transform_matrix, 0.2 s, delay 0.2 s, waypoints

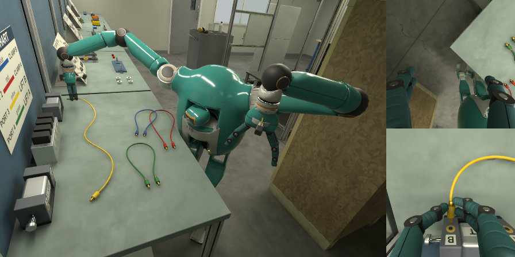R 237 -731 65, -1 1 -100, 60 80 0, 8, tips 0 -12 145, 12 12 146, -12 13 147. L 399 269 244, 0 0 -100, 0 -100 0, 126, tips 0 75 145, 12 -74 147, -12 -74 147. Base. Camera 963 285 629, -79 -31 -53, -43 90 12
right matrix: -0.803 0.596 -0.005 0.237 0.596 0.803 0.005 -0.731 0.007 0.001 -1.000 0.065; gripper: 0.008; thumb: 0.000 -0.012 0.145; index: 0.012 0.012 0.146; middle: -0.012 0.013 0.147
left matrix: 1.000 0.001 0.002 0.399 0.001 -1.000 -0.001 0.269 0.002 0.001 -1.000 0.244; gripper: 0.126; thumb: 0.000 0.075 0.145; index: 0.012 -0.074 0.147; middle: -0.012 -0.074 0.147
base: 0.000 0.000 0.000

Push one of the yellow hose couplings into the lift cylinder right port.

right matrix: -0.804 0.594 -0.005 0.245 0.594 0.804 -0.001 -0.738 0.004 -0.003 -1.000 0.060; gripper: 0.000; thumb: 0.000 0.010 0.133; index: 0.012 -0.005 0.139; middle: -0.012 -0.005 0.139
left matrix: 1.000 0.001 0.000 0.398 0.001 -1.000 -0.001 0.268 0.000 0.001 -1.000 0.245
